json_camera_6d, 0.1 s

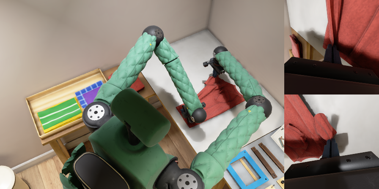R 475 -126 1965, 3 57 82, -43 -73 53, 2. L 254 102 1869, -28 -7 96, 36 91 18, 3. Base. Camera 1620, -4 -57 -82
{"right": {"position": [0.475, -0.126, 1.965], "rotation": [-0.903, 0.369, -0.221, -0.429, -0.734, 0.527], "gripper": 0.002}, "left": {"position": [0.254, 0.102, 1.869], "rotation": [0.887, -0.398, 0.235, 0.364, 0.915, 0.176], "gripper": 0.003}, "base": [0.000, 0.000, 0.000]}

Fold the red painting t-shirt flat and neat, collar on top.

{"right": {"position": [0.475, -0.134, 1.960], "rotation": [-0.897, 0.378, -0.229, -0.441, -0.728, 0.525], "gripper": 0.000}, "left": {"position": [0.254, 0.102, 1.869], "rotation": [0.887, -0.398, 0.235, 0.364, 0.915, 0.176], "gripper": 0.001}, "base": [0.000, 0.000, 0.000]}
